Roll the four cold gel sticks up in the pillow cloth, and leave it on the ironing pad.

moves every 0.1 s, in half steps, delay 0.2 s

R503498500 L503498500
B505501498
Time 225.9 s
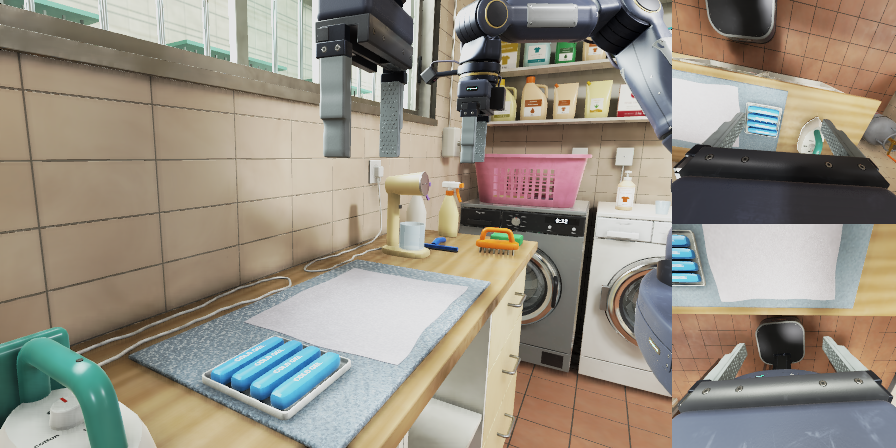C509 R558498435500600500546500589110e633432457 L504495347500600500454500411110e576429316

B518502492
B534504485
B543505481
B545505480
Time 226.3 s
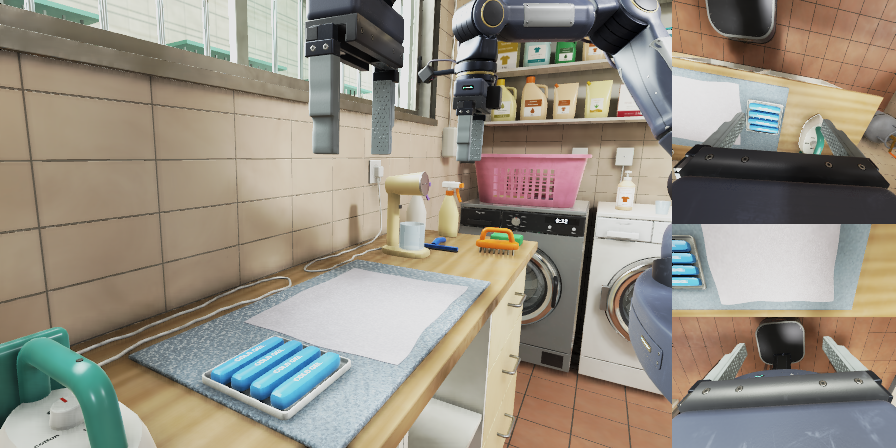C509 R555497437500600500547500588110e631432458 L500495350500600500453500412110e573429318

B537504483
B520503491
hold
hold
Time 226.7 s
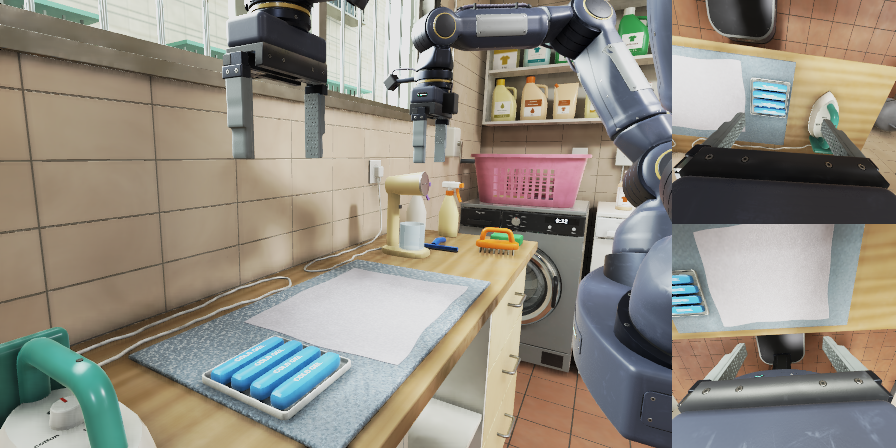C509 R541498450501600499552500586110e619432466 L482496365501600499448500415110e553429329

hold
hold
hold
hold
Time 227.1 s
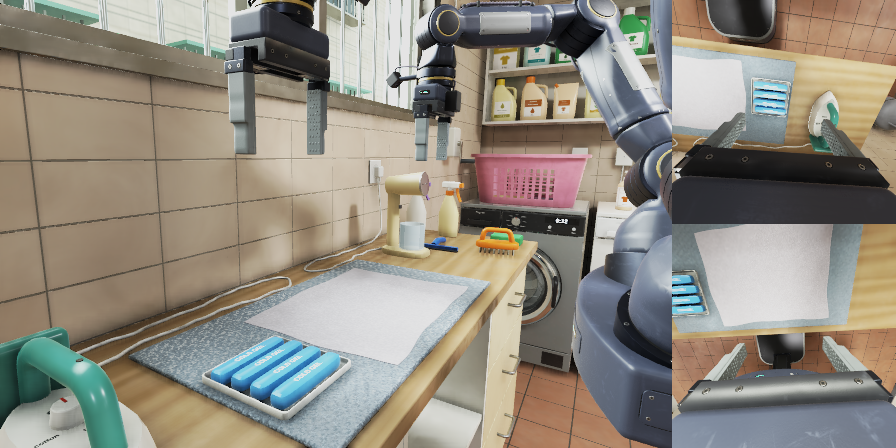C509 R543498449500600500552500586110e619431466 L483495365500600500448500415110e552428329

hold
R514514515500484500496 L501518504500516500492
R525530529500468500493 L498540513500532500484
R530538535500462500500 L498550516500538500500
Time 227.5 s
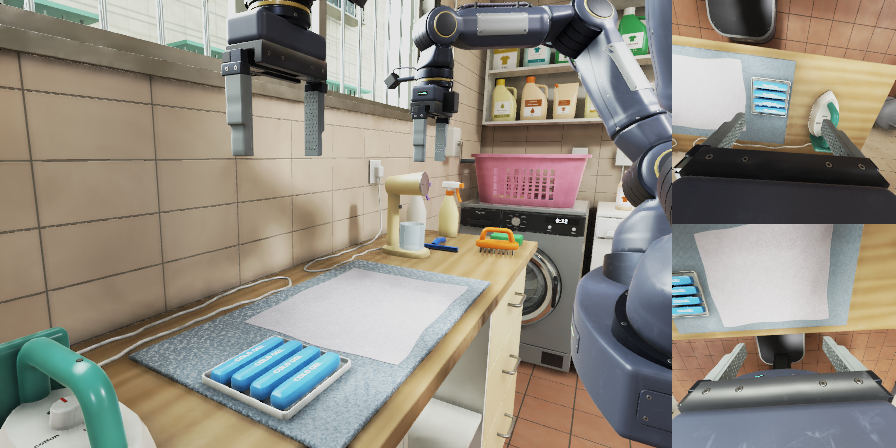C509 R542498449500600500551500586110e618432466 L483495365500600500447500415110e552429330

R529536533500462500500 L500548514500538500477
R529536533500462500496 L498546513501540501500
R529536533500462500492 L498546513501540501486
R530536532500462500500 L498546513500538500500
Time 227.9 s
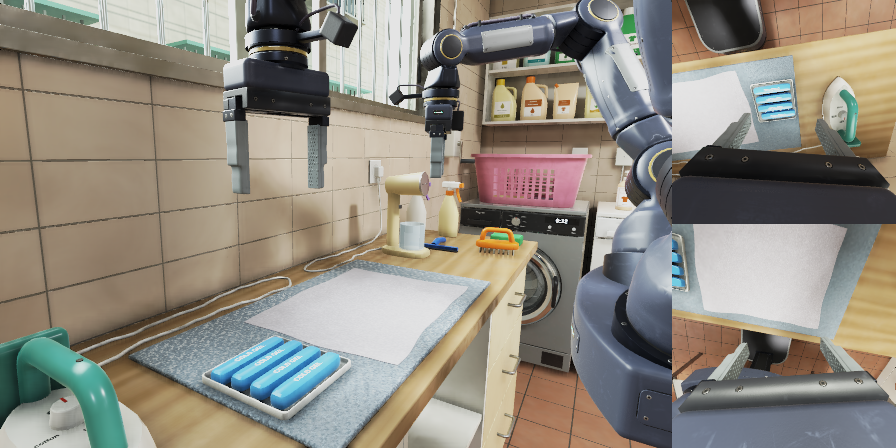C509 R548506456500600500525500597099e623432469 L482506368501600500425500434087e549430331

R530536535500462500497 L500548514500538500492
R530536535500462500500 L500548514500538500500
R529536533500464500496 L498546513501538501492
R529536533500464500500 L498548513501538501500
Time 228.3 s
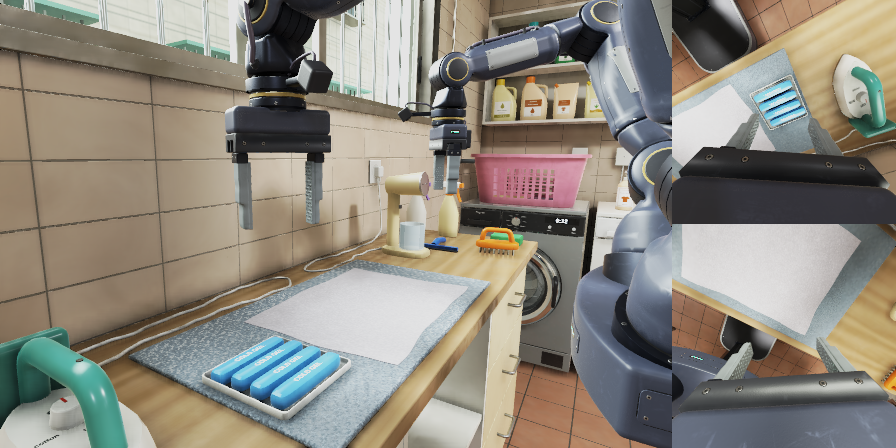C509 R554514464500600500496500600092e628432472 L481517371501600500409501458071e544432332

R529536533500462500497 L498548513500538500492
R529536533500462500500 L497546514500538500500
R529536533500462500496 L498546513501538501492
R529536533501462501500 L498548513501538501500
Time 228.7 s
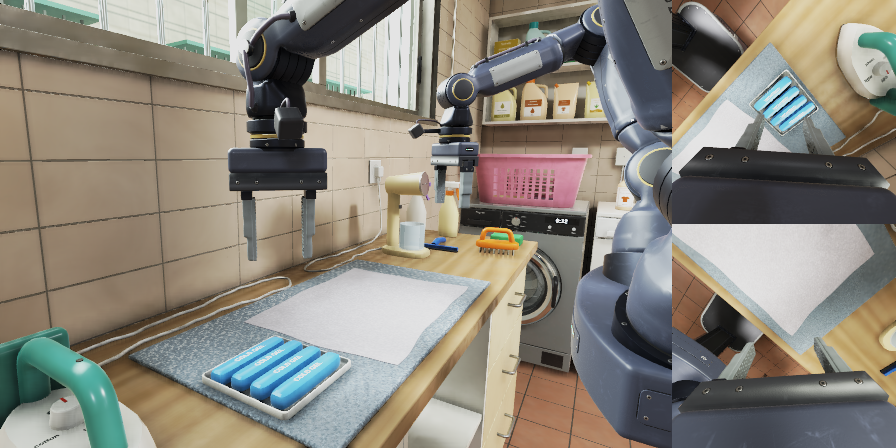C509 R560522471500600499469501595085e632433474 L480527374501600500401501486055e539436333

R529536533501462501496 L498548513501538501493
R532536533500462500500 L497548514499540501500
R530536532500462500497e512516522 L498546513499538501492
R529536533500462500500 L498546513501538501500
